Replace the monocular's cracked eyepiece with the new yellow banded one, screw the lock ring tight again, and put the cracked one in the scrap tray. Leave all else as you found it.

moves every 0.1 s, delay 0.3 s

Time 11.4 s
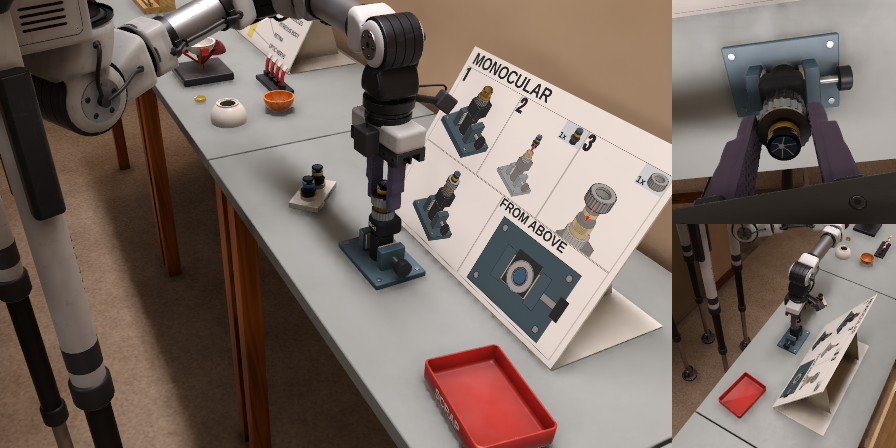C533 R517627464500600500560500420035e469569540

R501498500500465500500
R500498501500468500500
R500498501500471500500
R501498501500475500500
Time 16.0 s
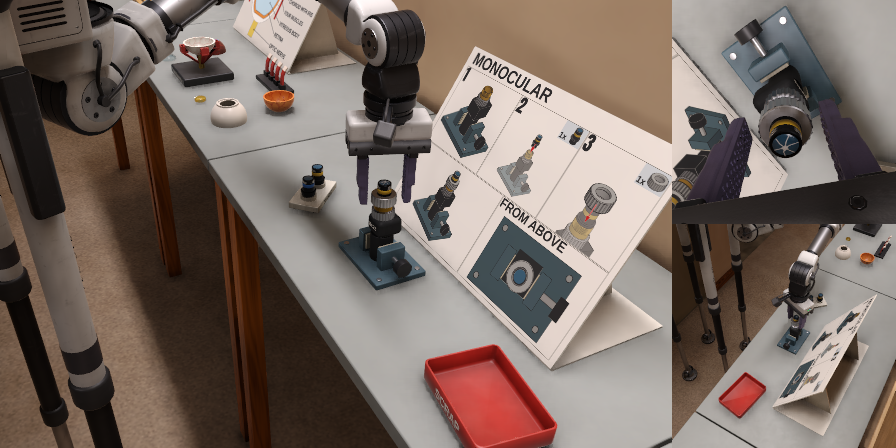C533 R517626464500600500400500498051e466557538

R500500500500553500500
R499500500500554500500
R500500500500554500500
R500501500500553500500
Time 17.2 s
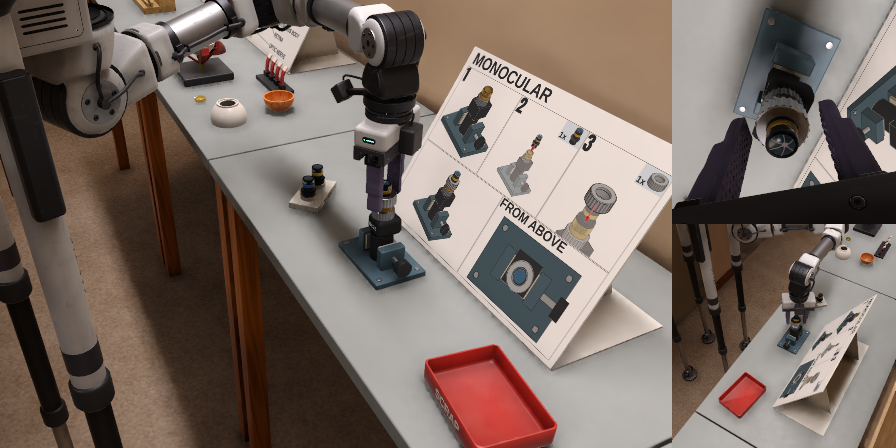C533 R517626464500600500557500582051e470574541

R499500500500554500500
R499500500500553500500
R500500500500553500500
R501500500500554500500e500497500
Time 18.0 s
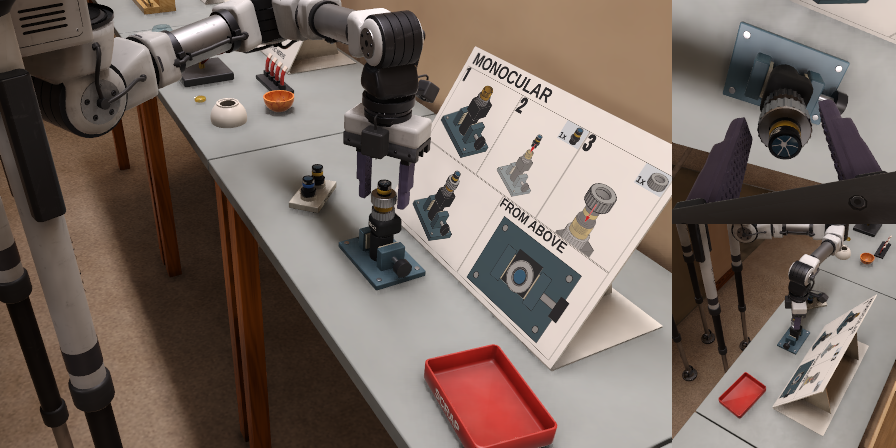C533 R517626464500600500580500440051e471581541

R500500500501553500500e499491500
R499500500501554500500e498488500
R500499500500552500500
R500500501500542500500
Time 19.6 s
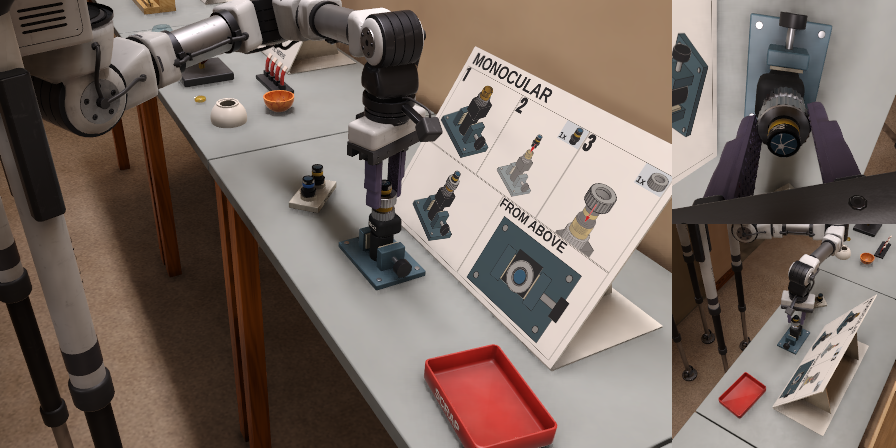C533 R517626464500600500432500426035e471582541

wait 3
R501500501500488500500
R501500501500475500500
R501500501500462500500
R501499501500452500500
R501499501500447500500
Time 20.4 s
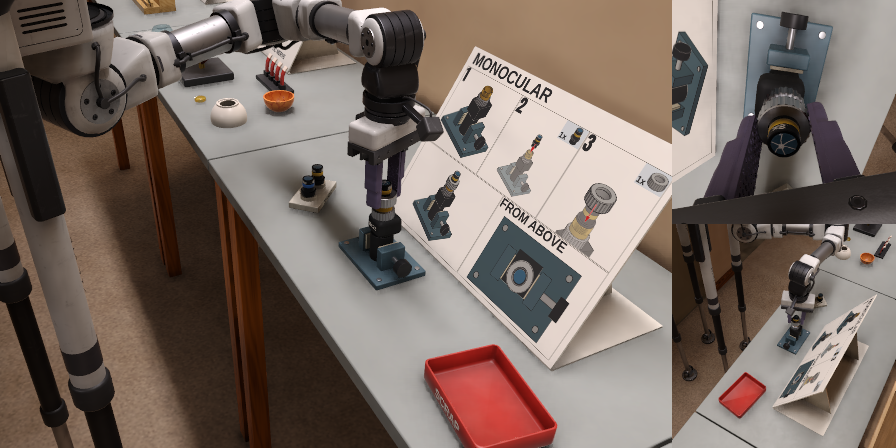C533 R517626464500600500437500422035e471582541

R501499501500446500500
R501499501500445500500
R501499501500445500500
R501499501500446500500
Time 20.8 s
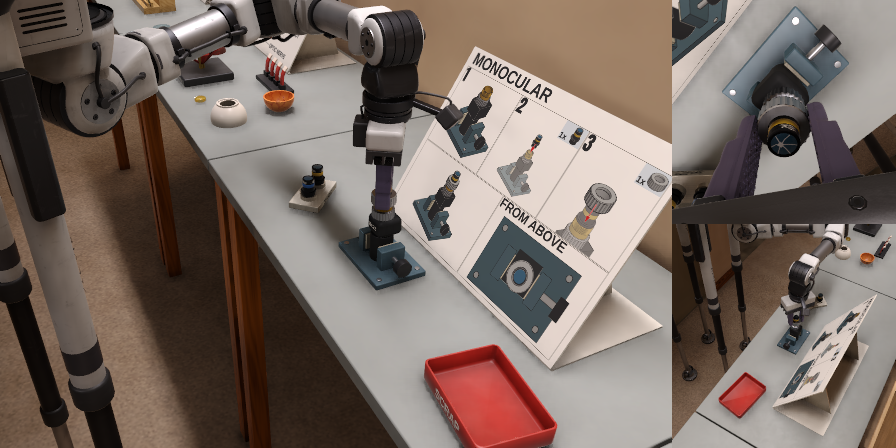C533 R517626464500600500497500400035e470578541

R501499501500446500500
R501498501500445500500
R501498501500445500500
R501498502500446500500
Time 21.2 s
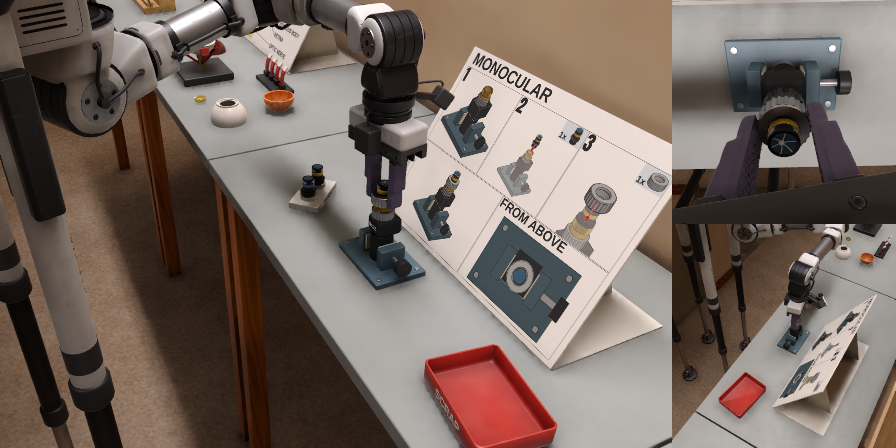C533 R517626464500600500569500428035e469573541

R501498502500448500500e497488498
R501498502500456500500
R500498502500468500500
R500498502501482500500
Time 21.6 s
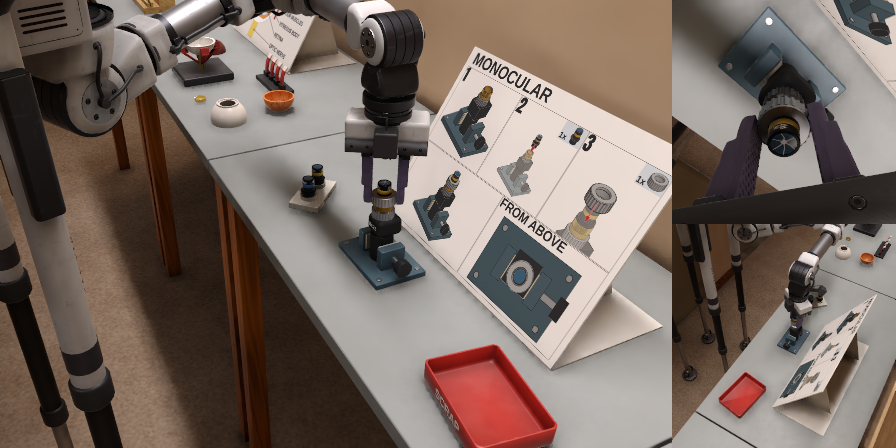C533 R517626464500600500600500499035e468567540

hold
hold
hold
R500498501500489500500
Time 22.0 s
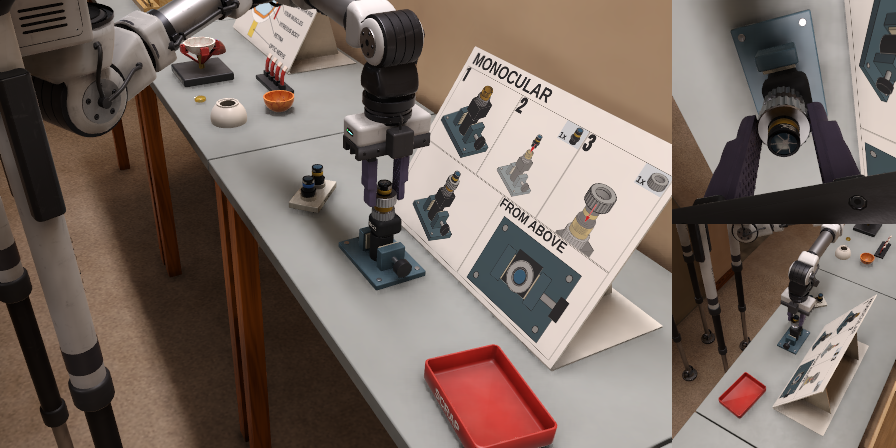C533 R517626464500600500589500545035e467563540

R500498501500478500500
R500498501500466500500
R500498501500456500500e501501500
R500498501500451500500e501504501
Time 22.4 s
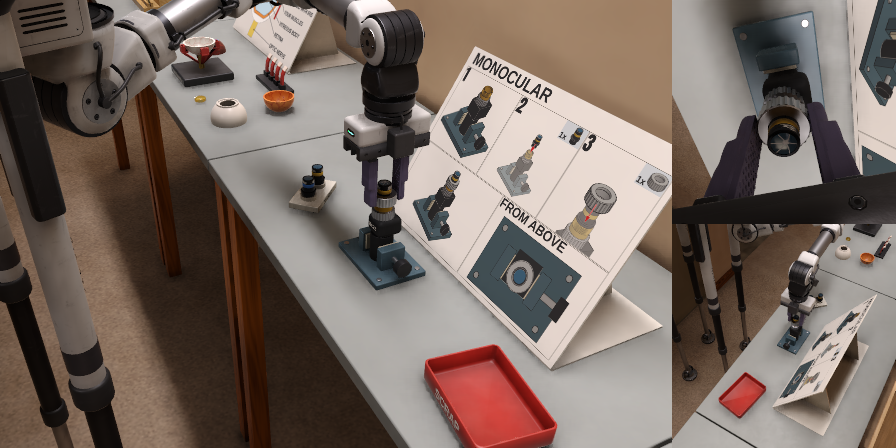C533 R517626464500600500584500555035e467562539

R500498501500451500500
R500498501500451500500e500501500
R500498501500451500500e501503501
R500498501500451500500
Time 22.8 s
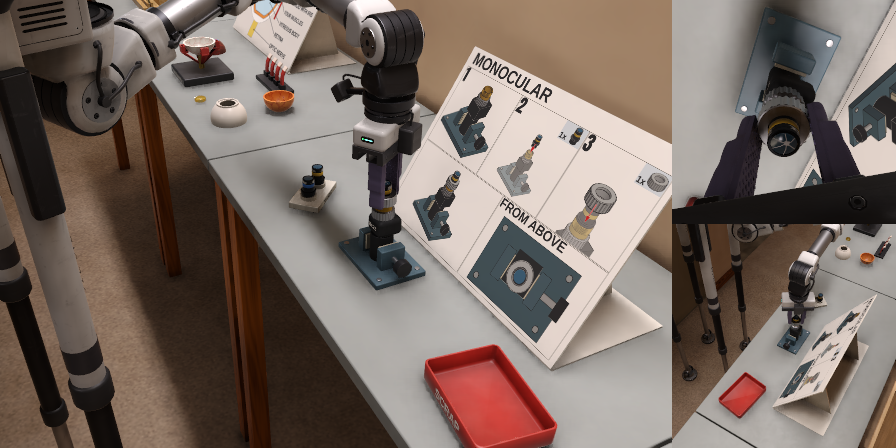C533 R517626464500600500543500590035e467562539

R500498501500451500500e500500500
R500498500500451500500e501504501
R500498500500452500500
R500498500500452500500e500500500
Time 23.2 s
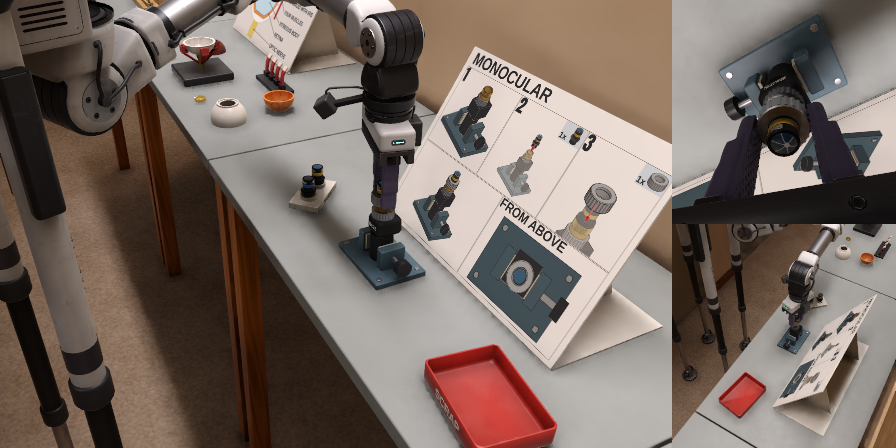C533 R517626464500600500472500596035e467561539

R500497500500451500500e500503501
R500498500500451500500
R501498500500453500500
R501498500500462500500
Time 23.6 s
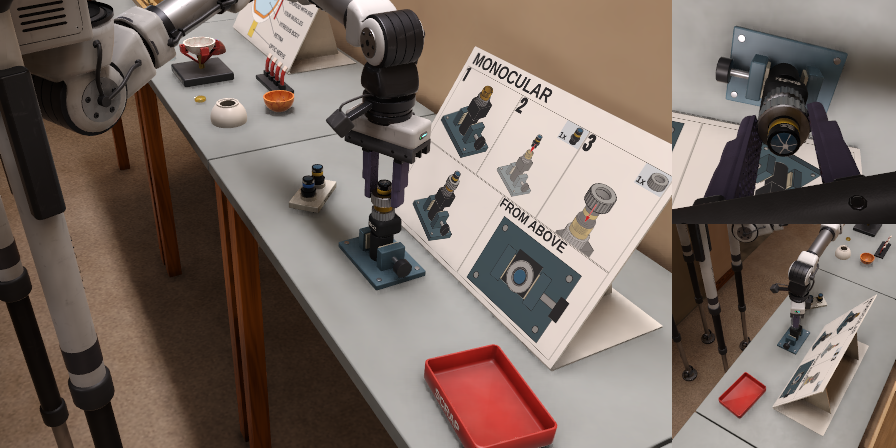C533 R517626464500600500416500554035e467562539

R501498501500472500500
R501498501500485500500
R501498501500495500500
hold
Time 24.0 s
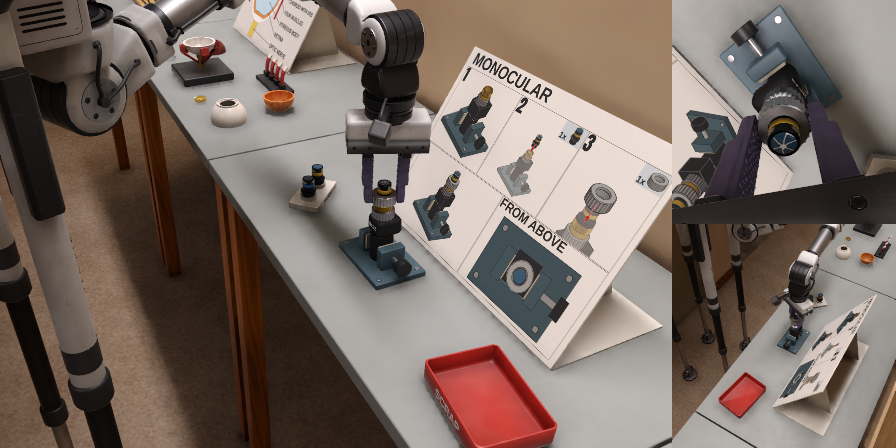C533 R517626464500600500400500490035e466558538

hold
R501499500
R501500500500500500516
hold
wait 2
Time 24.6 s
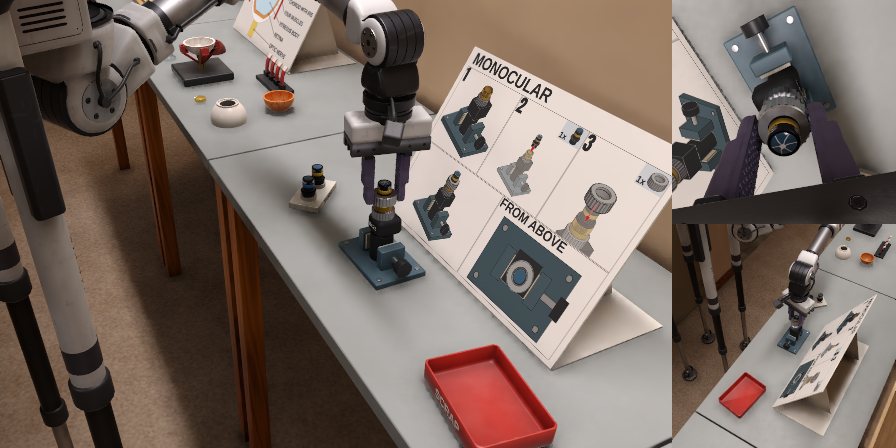C533 R517626464500600500403500476035e466556538

hold
hold
hold
hold
R499501500500502500500
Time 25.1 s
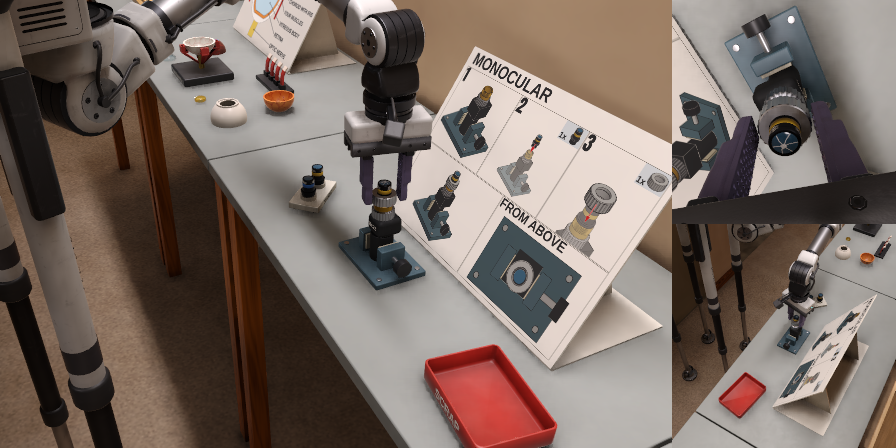C533 R517626464500600500403500476048e466556538

R499501500500512500500
R500500500500524500500
R500500500500538500500e504515505
R500500500500549500500
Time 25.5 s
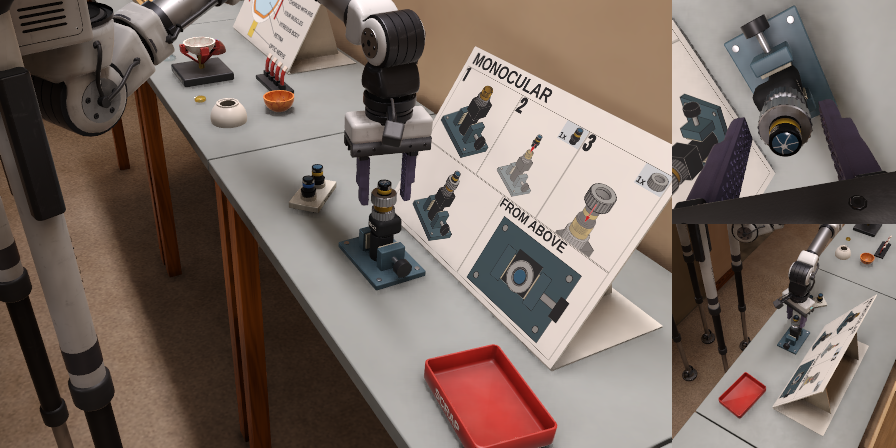C533 R517626464500600500402500479051e466556538

R500501500500554500500
R500501500500554500500
R500500500500554500500
R500499500500555500500e503517503
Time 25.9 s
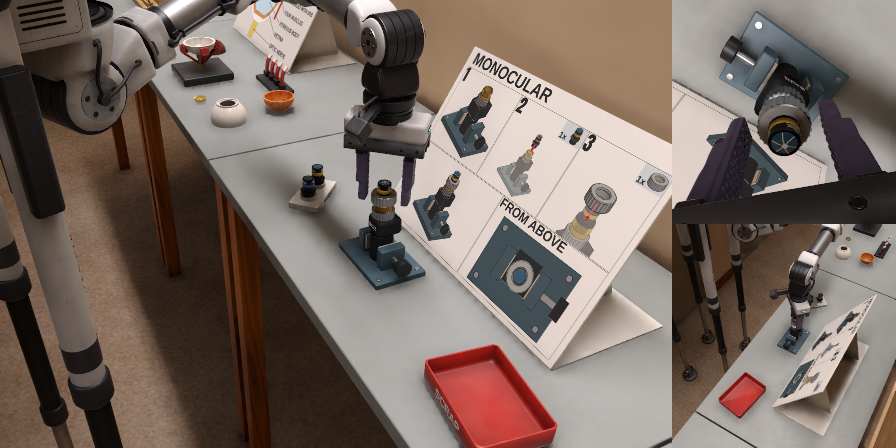C533 R517626464500600500408500539051e467562539

R500499500500555500500
R500500500500555500500
R500500500500555500500
R500500500500555500500
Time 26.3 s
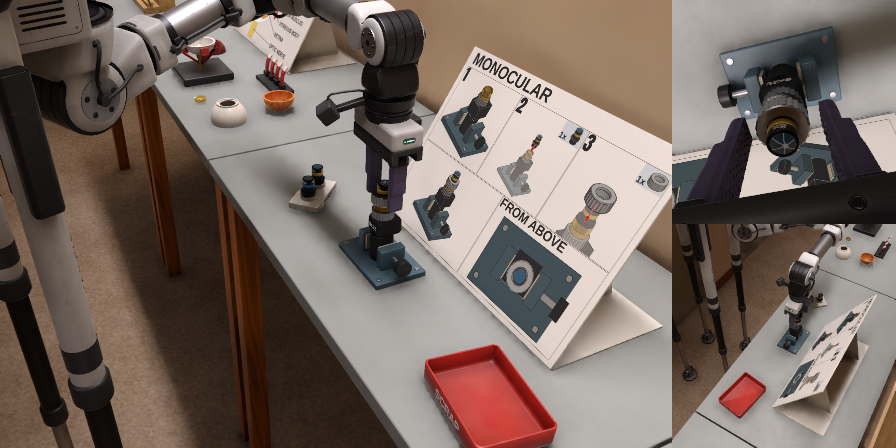C533 R517626464500600500465500594051e469568540

R500500500500555500500
R500501500500555500500
R500501500500554500500e503514500
R500500500500554500500
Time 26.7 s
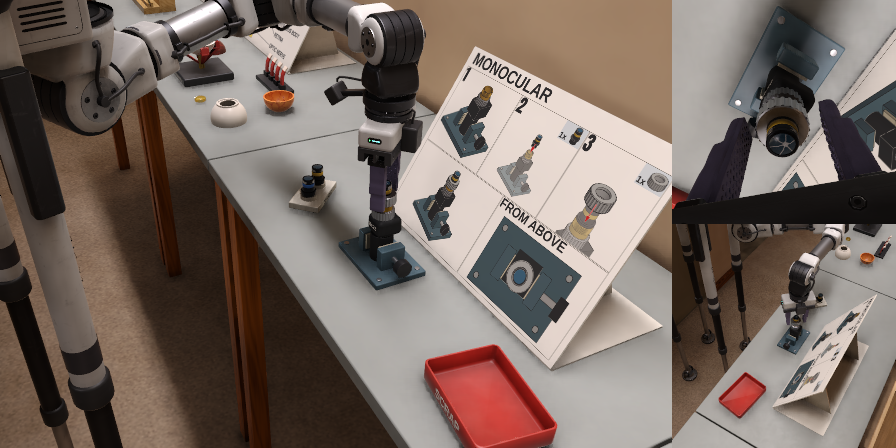C533 R517626464500600500545500589051e470574541

R500500500500555500500
R500500500500555500500
R500500500500555500500
R500500500500555500500e500496499
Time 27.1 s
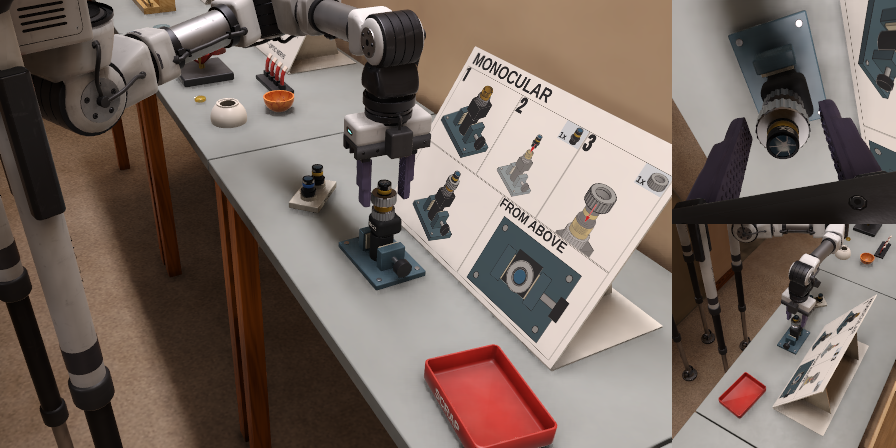C533 R517626464500600500596500529051e471579541

R500500500500555500500
R500500500500554500500
R500500500500554500500
R500500500500555500500
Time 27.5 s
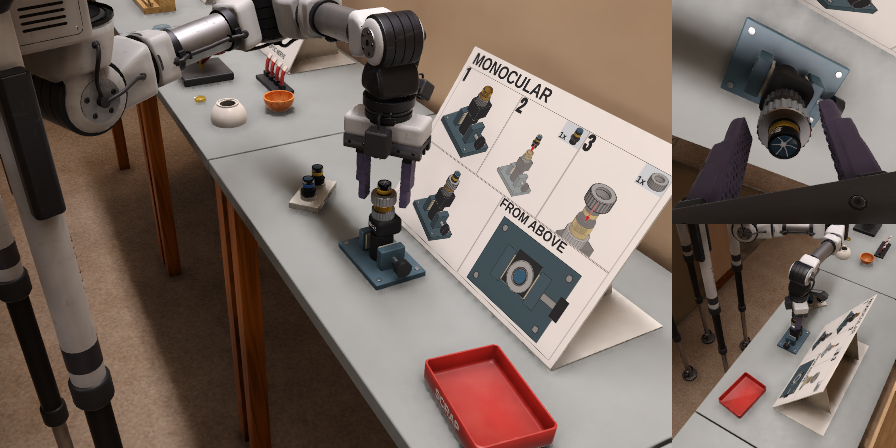C533 R517626464500600500586500449051e471581541

R500500500500555500500e499491499
R500500500500555500500
R500499500500555500500e500498500
R500500499500553500500
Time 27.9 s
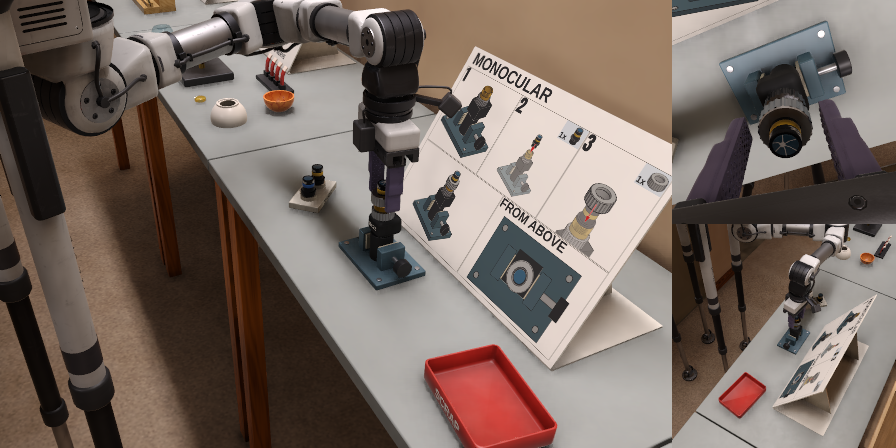C533 R517626464500600500522500403051e471583541

R500501500500543500500
R500500500500531500500
R500500500500517499500
R500500500
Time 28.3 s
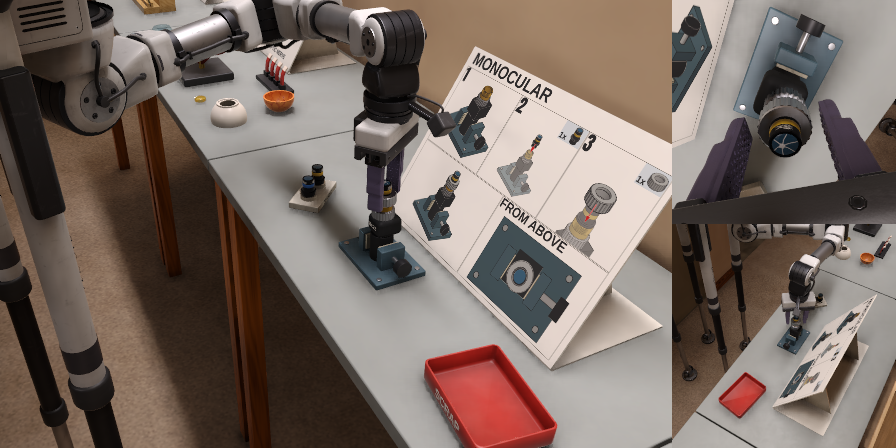C533 R517626464500600500447500415051e471581541

hold
R500500500500500501460
R500500500500500501460
R500500500500500500460
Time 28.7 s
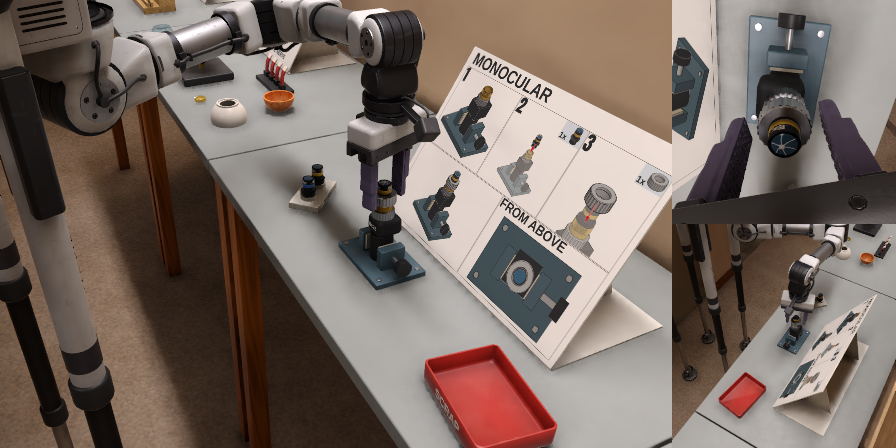C533 R517626464501600500430500429051e471583541

R500500500500500500460
R501500501500500500464
hold
hold
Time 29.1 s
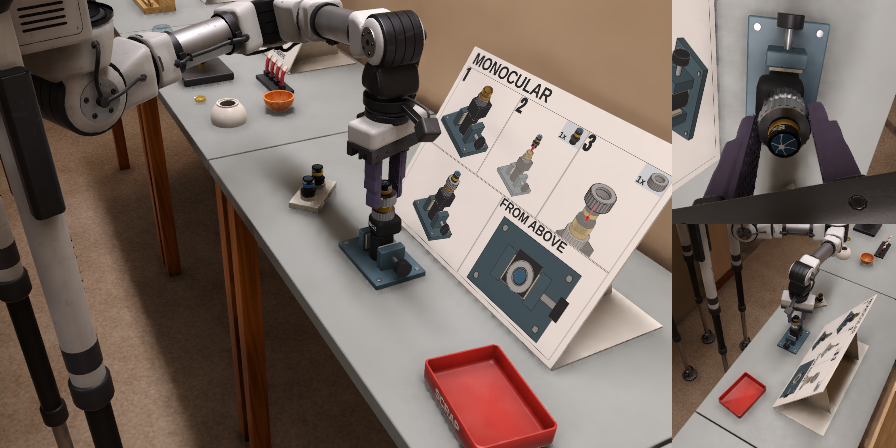C533 R517626464500600500430500429035e472583541

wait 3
R501500501500488500500
R501500501501475500500
R501500501501461500500
R501499501500451500500
R501499501500446499500
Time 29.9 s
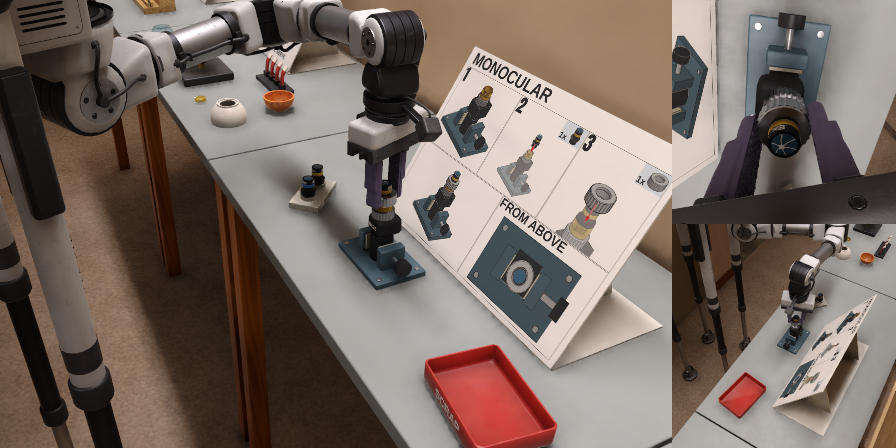C533 R517626464500600500434500425035e472582541

R501499501501445499500
R501499501500444500500
R501499501500444500500
R501498501501445500500
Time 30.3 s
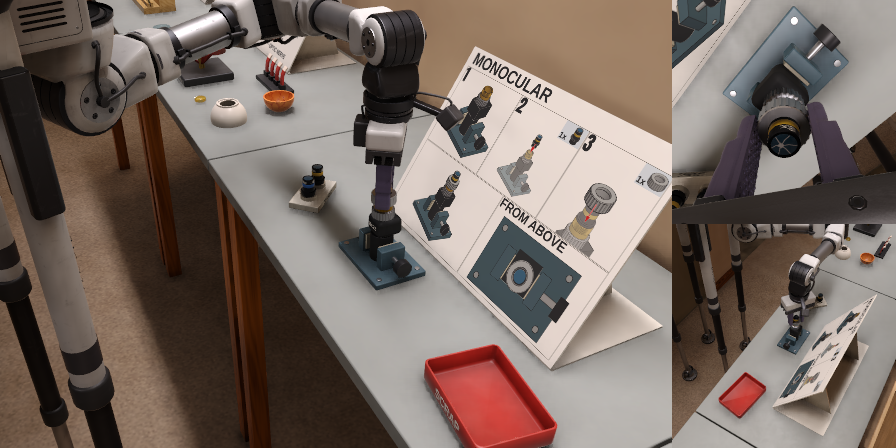C533 R517626464500600500505500400035e471577541

R501498500501445500500e498489499
R501498501501444500500
R501498501500446500500
R500498501500456500500
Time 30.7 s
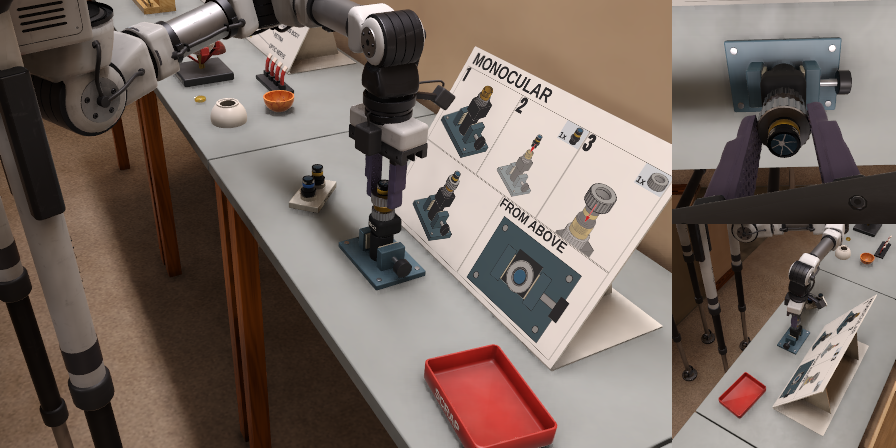C533 R517626464500600500569500427035e470574541

R500498501501468500500
R500498501501482500500
hold
hold
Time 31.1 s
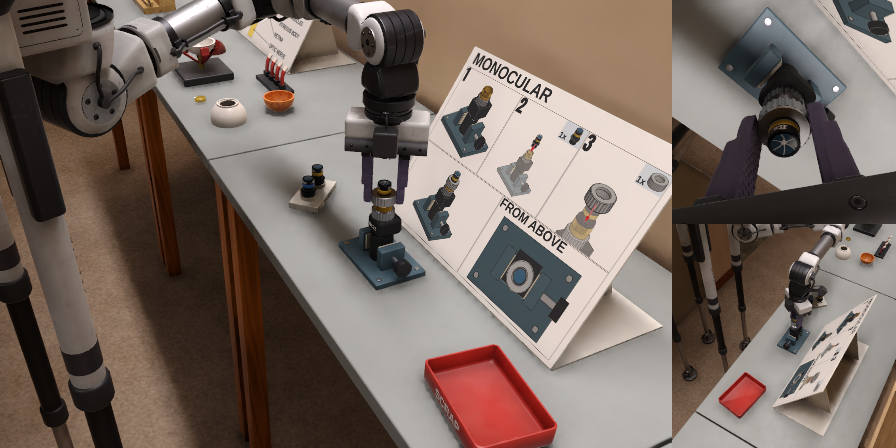C533 R517626464500600500600500494035e468569541

R501498501500488500500
R500498501500475500500
R500498501500461500500
R500497501500450500500
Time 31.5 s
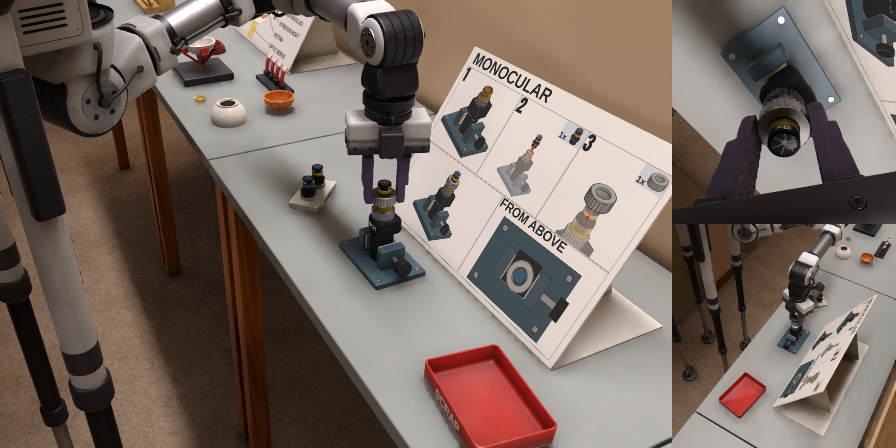C533 R517626464500600500600500509035e468568540

R500497501500445500500
R501498501500445500500e498489497
R501498501500445500500e501501500
R501497501500444500500
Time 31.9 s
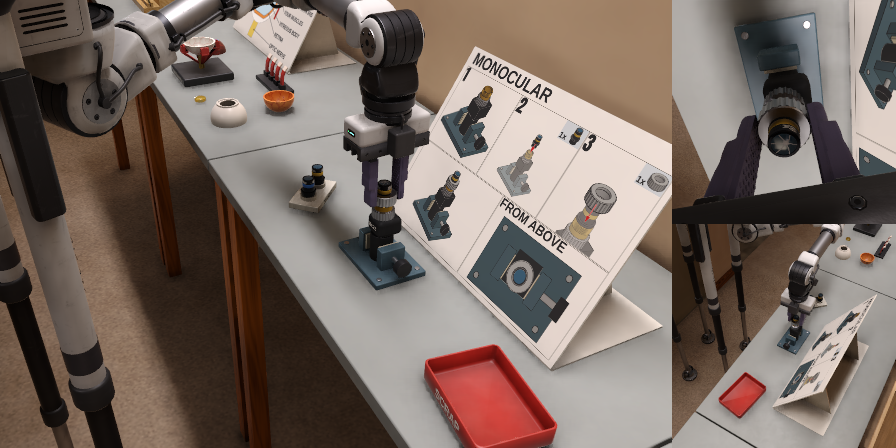C533 R517626464500600500581500559035e467563540

R501497501500444500500e500500500
R500497501500444500500e500503501
R500497501500444500500
R500497501500444500500e500500501
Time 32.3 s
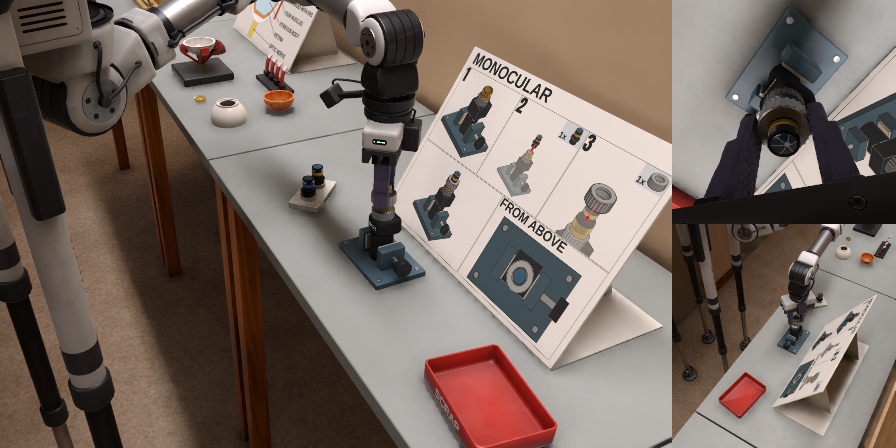C533 R517626464500600500513500599035e467561539

R500497501500445500500e500502501
R500497501500445500500e499497499
R500497501500445500500e500500500
R500497501501446500500e500498500
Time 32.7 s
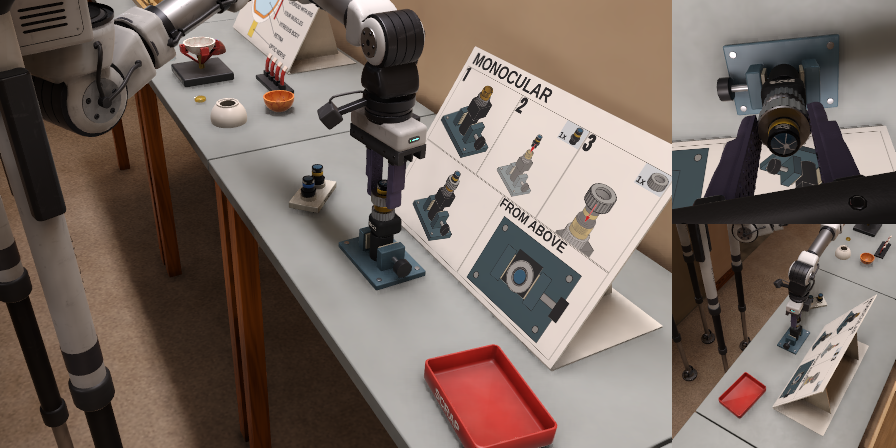C533 R517626464500600500436500577035e467561539

R500497501501456500500
R500497501500468500500
R500497501500483500500
R500497501501494500500
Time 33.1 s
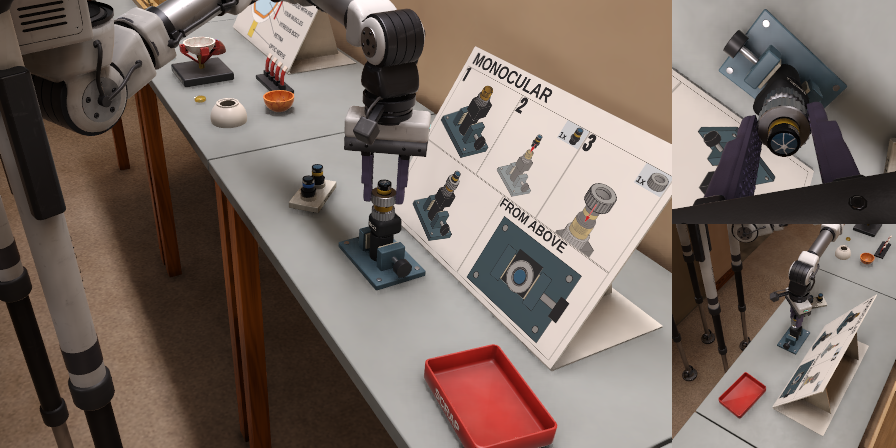C533 R517626464500600500400500507035e467561539

hold
hold
R500498501500500500500
R500499501500500500516
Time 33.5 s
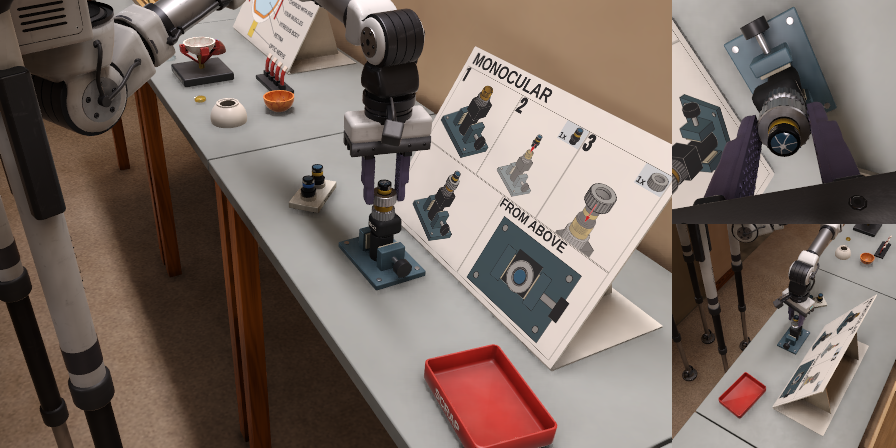C533 R517626464500600500403500477035e466559538

R500500501
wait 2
R500500500500502500500
R500500499500512500500
R500500499500524500500
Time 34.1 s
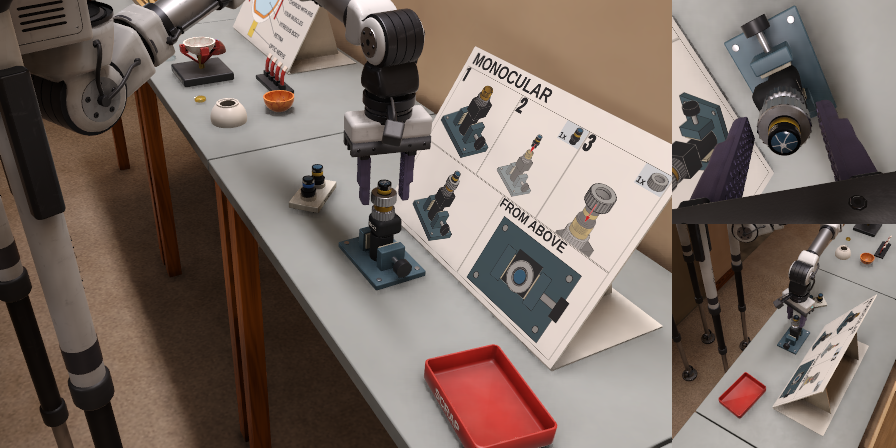C533 R517626464500600500403500476051e466559538

R500500499500538500500
R500500500500549500500
R500500500500554500500e504518503
R500500500500554500500
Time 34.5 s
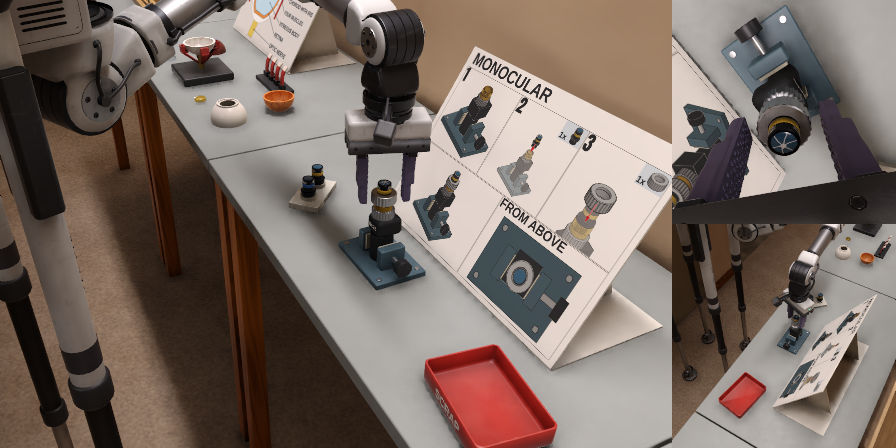C533 R517626464500600500400500494051e467560539

R501500500500554500500
R500500500500555500500
R500500500500555500500
R500501500500555500500
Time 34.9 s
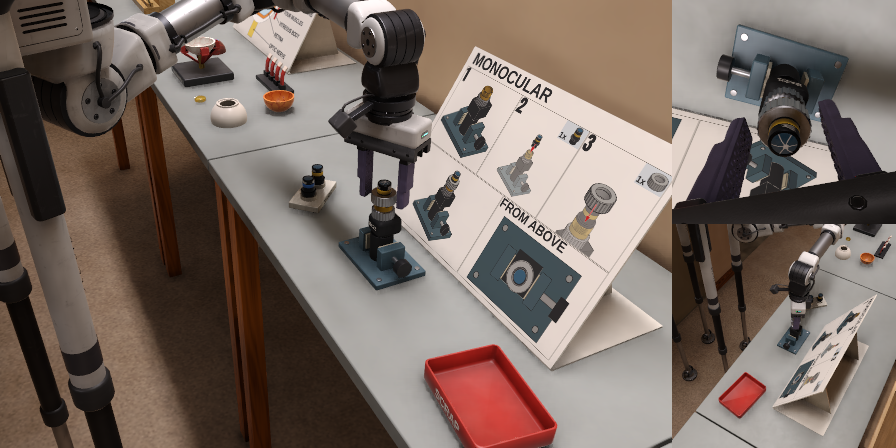C533 R517626464500600500424500565051e468567540

R500501500500555500500
R500500500500555500500e503515501
R500500500500555500500
R501501500500555500500
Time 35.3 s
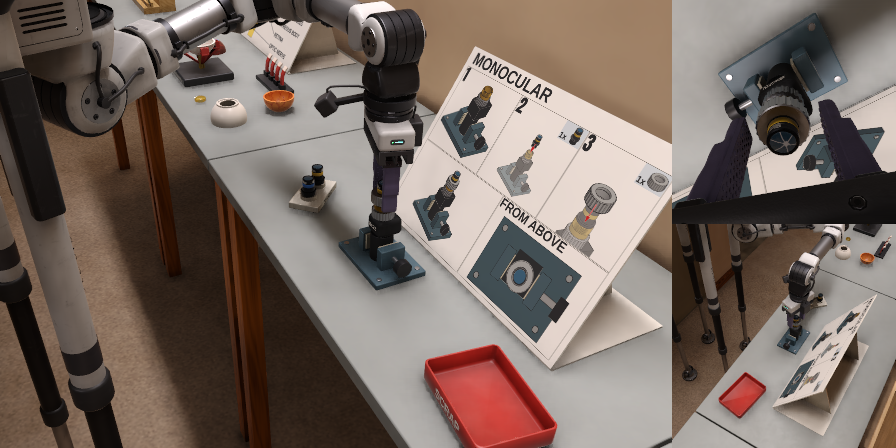C533 R517626464500600500495500600051e469572541

R501500500500555500500
R500500500500554500500
R499500500500554500500
R499500500500555500500
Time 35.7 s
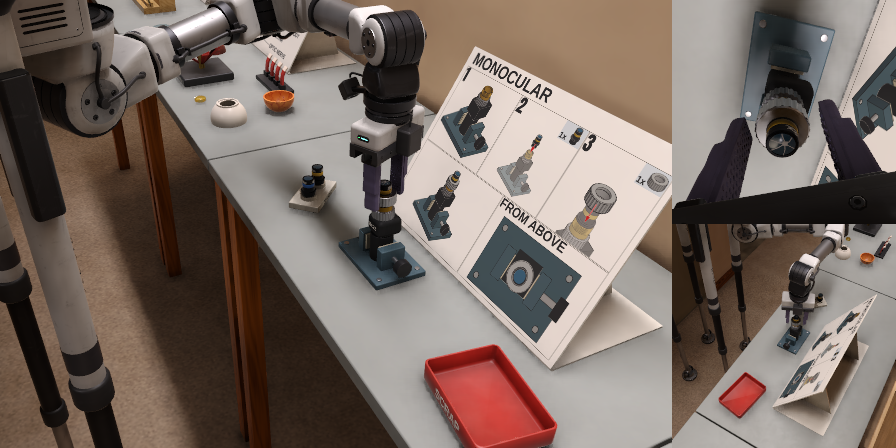C533 R517626464500600500570500572051e471578541

R500500500500555500500e500497500
R501500500500555500500
R500500500500555500500
R500501500500555500500
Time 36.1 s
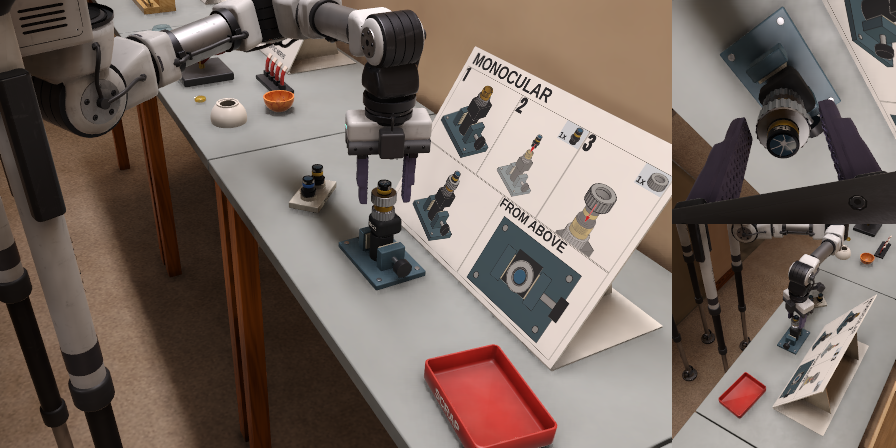C533 R517626464500600500600500498051e471581541

R500500501500554500500
R500499500500554500500e498491500
R500500500500555500500
R500500501500555500500
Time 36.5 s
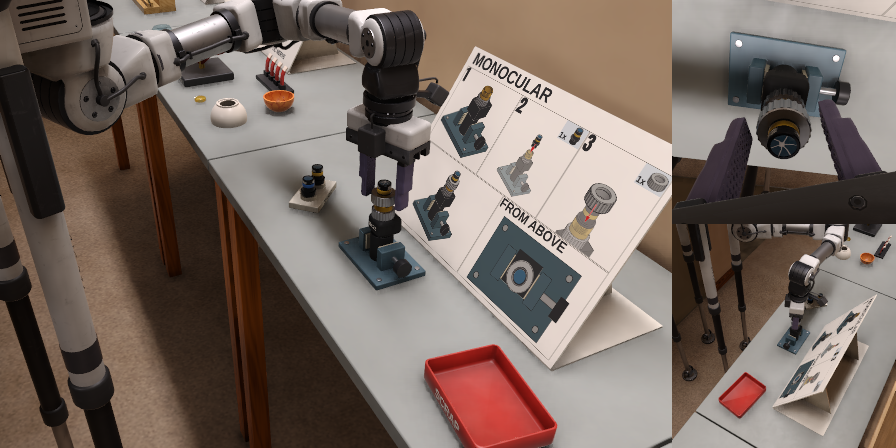C533 R517626464500600500567500426051e471582541

R500500500500555500500
R500500500500553500500
R500500500501543500500
R500500500500531500500
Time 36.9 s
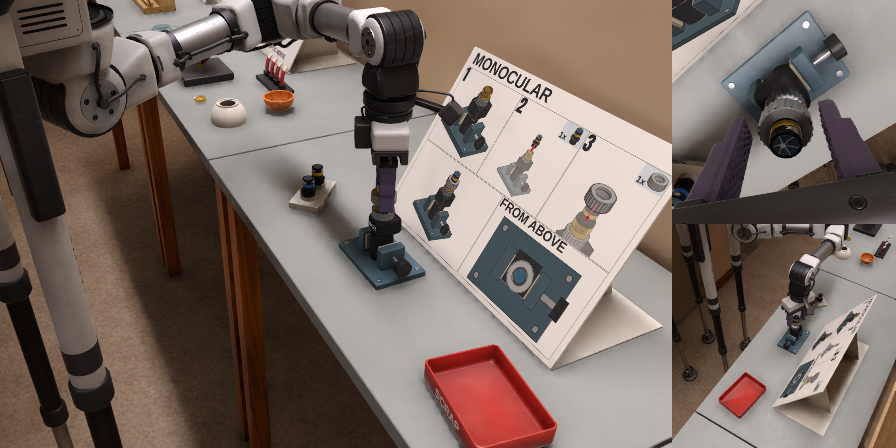C533 R517626464500600500492500400051e471581541

R500500499500517500500
hold
hold
R500500500500500500460
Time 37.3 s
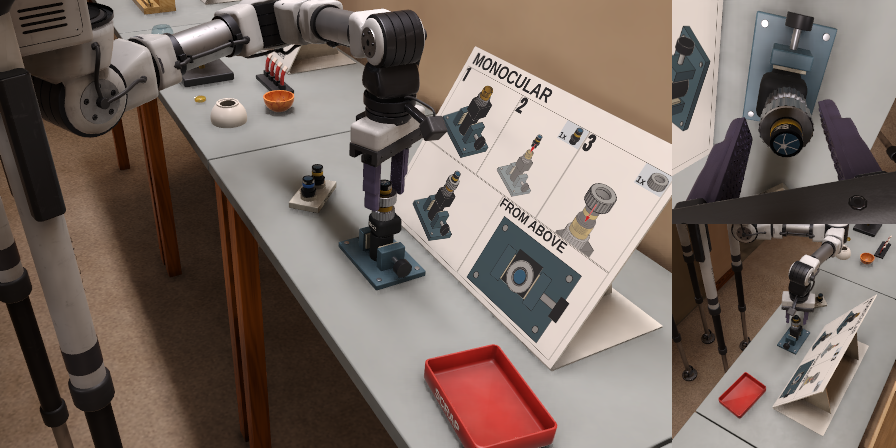C533 R517626464500600500434500425051e472584541

R500500500500500500460
R500500500500500500460
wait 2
R500500500500500500460
hold
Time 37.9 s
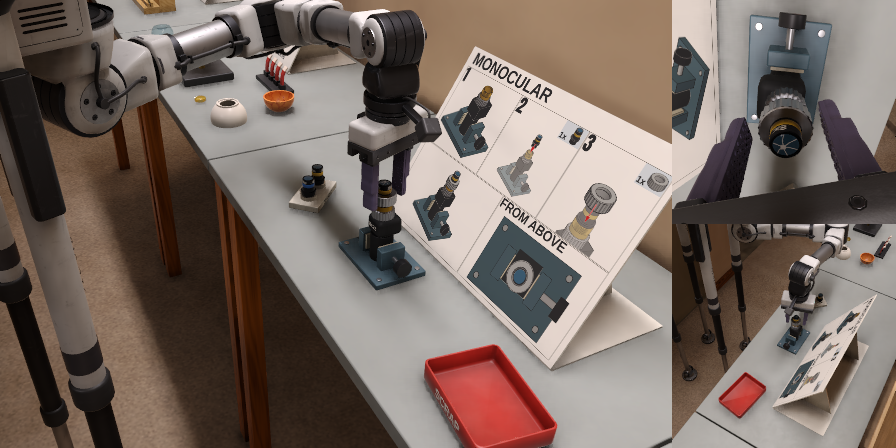C533 R517626464500600500430500429051e472584540

hold
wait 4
R500500501500489500500
R500499501500477500500
R500499501500464500500
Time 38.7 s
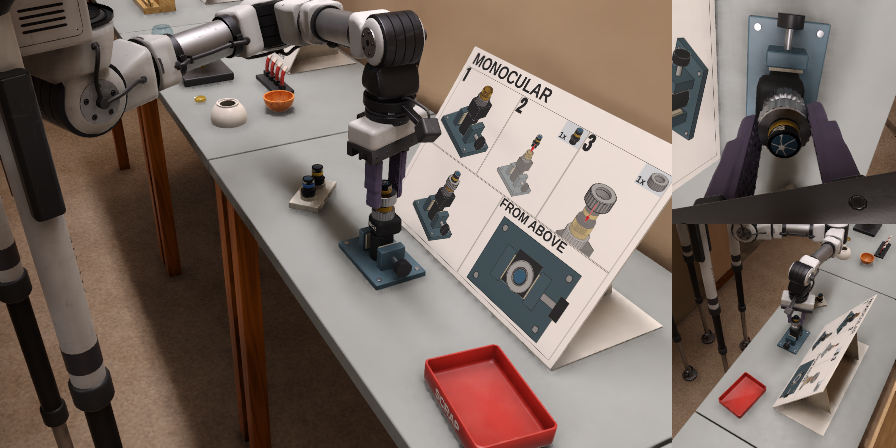C533 R517626463500600500430500429035e472584540

R500499500500454500500
R500499501500450500500
R500499501500449500500
R500498500500449500500
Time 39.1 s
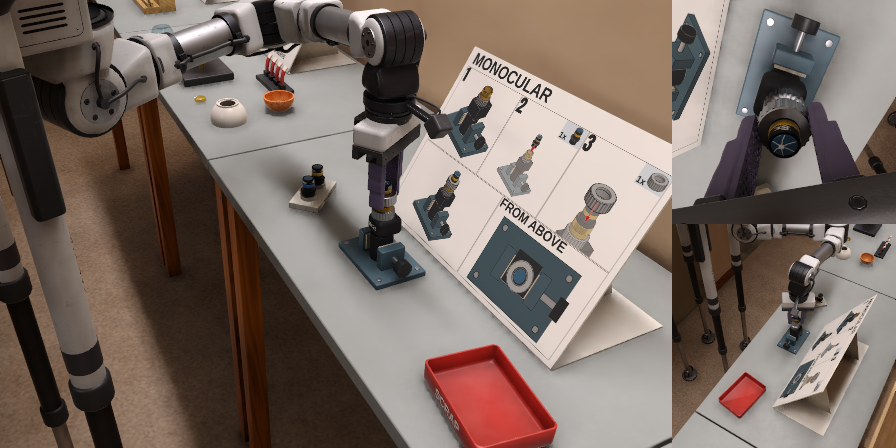C533 R517626464500600500455500411035e472583541

R500498500500450500500
R500498500500450500500
R500498500500449500500
R500497500500449500500
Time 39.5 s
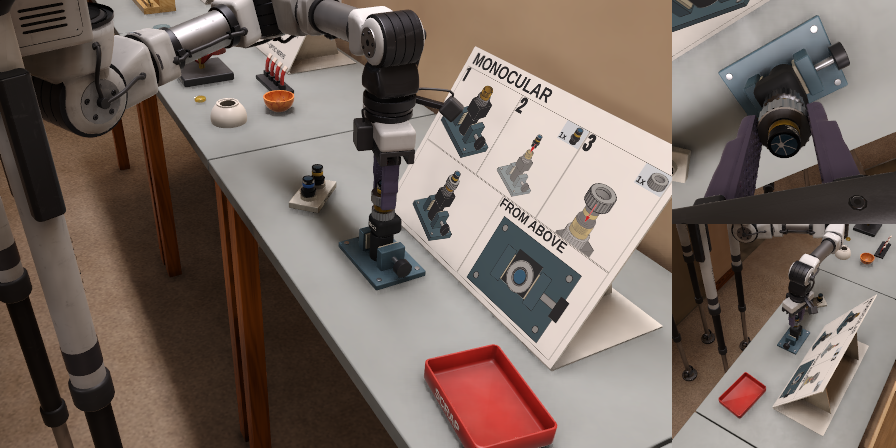C533 R517626464500600500528500404035e471578541

R500497500500451500500
R500497500500460500500
R500497500500471500500
R500500500500484500500
